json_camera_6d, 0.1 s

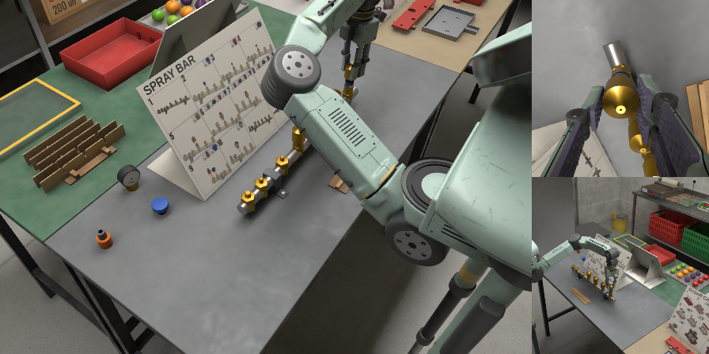R 226 -288 1181, 0 66 75, 58 61 -54, 32. Base. Camera 830, 0 -67 -75
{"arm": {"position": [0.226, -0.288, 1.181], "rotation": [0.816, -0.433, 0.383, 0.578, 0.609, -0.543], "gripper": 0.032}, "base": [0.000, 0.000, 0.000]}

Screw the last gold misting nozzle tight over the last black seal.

{"arm": {"position": [0.226, -0.285, 1.185], "rotation": [0.816, -0.433, 0.383, 0.578, 0.609, -0.544], "gripper": 0.024}, "base": [0.000, 0.000, 0.000]}
